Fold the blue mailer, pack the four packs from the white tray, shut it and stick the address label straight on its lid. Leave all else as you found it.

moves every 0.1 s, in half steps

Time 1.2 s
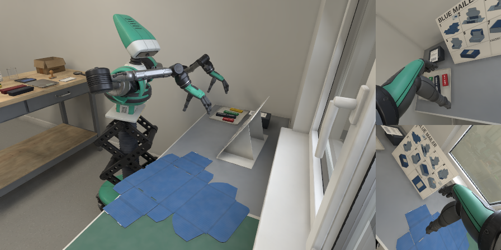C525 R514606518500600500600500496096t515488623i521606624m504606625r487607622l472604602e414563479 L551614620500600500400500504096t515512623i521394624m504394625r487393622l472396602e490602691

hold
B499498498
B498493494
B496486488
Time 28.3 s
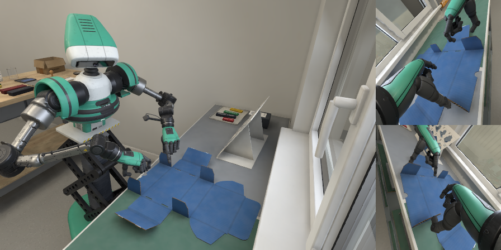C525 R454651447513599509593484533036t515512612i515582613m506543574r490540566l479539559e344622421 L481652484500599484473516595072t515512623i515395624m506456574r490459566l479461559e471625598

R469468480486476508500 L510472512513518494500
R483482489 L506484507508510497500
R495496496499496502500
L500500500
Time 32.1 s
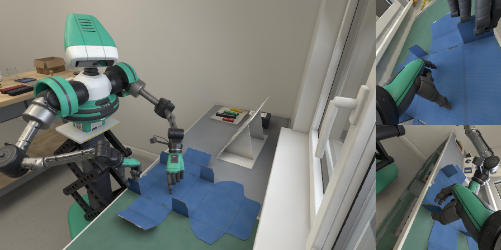C525 R447661446515598492548500588027t515526624i524568625m506567625r490540566l479539560e349624421 L487672458501600500498500600073t515513623i514394623m506456574r490459566l479461559e471625563

Li503500501
hold
Li503500500
Li503501500
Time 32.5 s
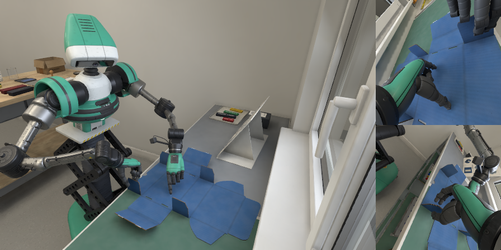C525 R447661445515599492548500588027t515526624i524568625m506567625r490540566l479539560e349624421 L487672457501600500498500600073t515513623i515395624m506456574r490459566l479461559e471625563

Rt500505500i500496500m500496500 L501532503t500497501
Ri500495500m500495500
Rt500505500i500495500m500495500
Rt500504500i500495500m500495500 Lt500496501i503499499
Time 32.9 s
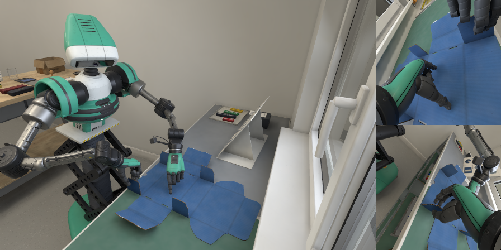C525 R447661445515599492548500588016t515531624i524562625m506562625r490540566l479539560e349624421 L487672457501600500498500600073t515514622i515396624m506456574r490459566l479461559e471624563

Rt500504500i500495500m500495500
Rt500504500i500495500m500495500 Lt500495501
Rt500504500i500495500m500495500 Li503498500
Rt499504500i500495500m500495500
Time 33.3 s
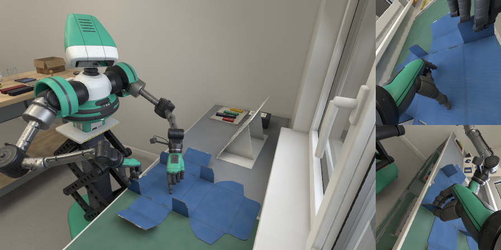C525 R447661445515598492548500588005t515536625i524556626m506556626r490540566l479539560e349624421 L487672457501600500498500600072t516512622i515395624m506456574r490459566l479461559e471625563

Rt499505500i500494500m500495500
Rt500505500i500495500m500496500 Li503499500
R506502496t500503499i499498499m500498499 Lt499499500
R513498494t502513495i498494497m499495496r500500498l500500498 Lt499502499
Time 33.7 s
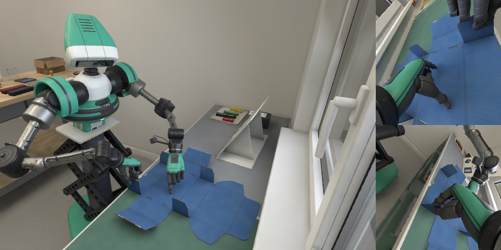C525 R447660445515599492548500588000t515538625i524553626m506553626r490540566l479539560e350624421 L487672458501600500498500600072t515512622i515394623m506456574r490459566l479461559e471625563

R521494491500502500500t502523490i497490495m499491494r500500497l501500497 Lt498504498
R530488483t503525489i497488495m499489494r500500497
R539486476m499488493r500500497l501501497
R549488472m499487493r500500497 Li503502501
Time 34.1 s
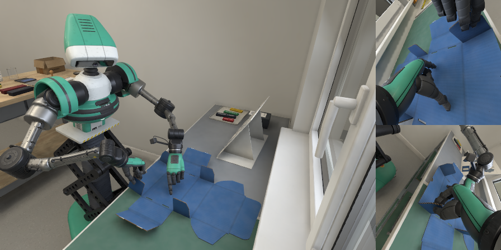C525 R453658442515599492549500587000t516540624i523552625m505553625r490540562l479540556e355625421 L487672457501600500497500600077t514515620i515391622m506456574r490459566l479461559e471625563

R554494469t501523490r500500497l500500498 Lt500501500
R554502469r500500497l500500498 Li503506502
R554514471 Li504507503
R549524472r500501497l500501498 Li504508504
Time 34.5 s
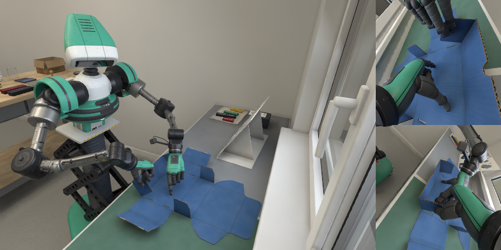C525 R463657437515599492549500587000t515540624i523552625m507554626r490540559l479540554e366627423 L487672457501600500497500600078t514516621i514389621m506456574r490459566l479461559e471625563

R544532474 Li504509504
R539540476 Lt501500500i504510504
R530538482m498486492r500501499l500501498 Li504510504
R517528489 Li505510504
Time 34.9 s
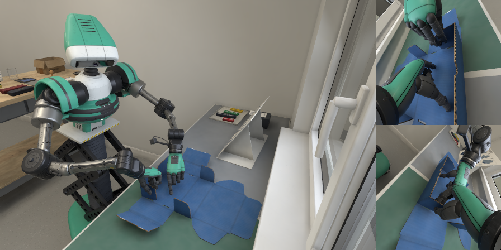C525 R469663433515599492549500587000t513540624i523552625m504553626r490541557l478541551e373628425 L488672457501600500498500600078t514516620i514392623m506456574r490459566l479461559e471625563

Lt501500500i505510504
Rt505523490r499501499 Li505511504
hold
R501508498t503514495i499493497m502491495r500501500 Li504511504
R499508497t500503499i500499499m501499499r501500500 Li504511504
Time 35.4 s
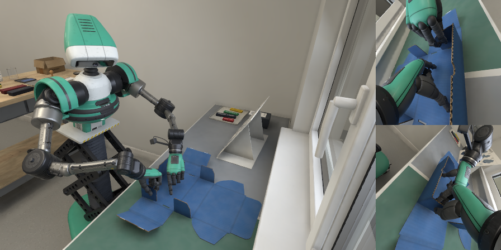C525 R470663433515598492549500587000t513540624i523551625m503553626r490542556l478542551e373628425 L488672457501600499497501600078t515517620i515393623m506456574r490459566l479461559e471625563

R499506497t500499500i500501500m500501500 Li504512504
R497506497t500499500i500502500m499502500r500499500
Rt500499500i500502500m499502500
R498502499t500498500i500502500m499503500 Li504512504
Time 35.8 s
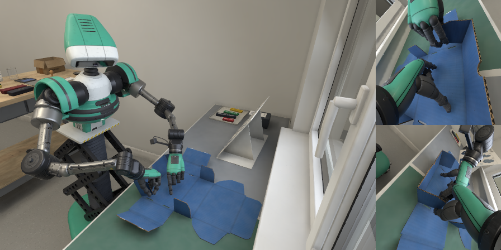C525 R469664433515598492549500587002t513537624i523554625m502555626r490542556l478542551e372628425 L488672457501600499497501600078t515517620i515394623m506456574r490459566l479461559e471625563

R498484499t501493500i499509500m500507500r500499502l500499502
R496444499t502488500i500514500m501512500r500499506l501498505
R504418495498500499500m502510500l500499504 Li504512504
R522426487497500497500m503506500
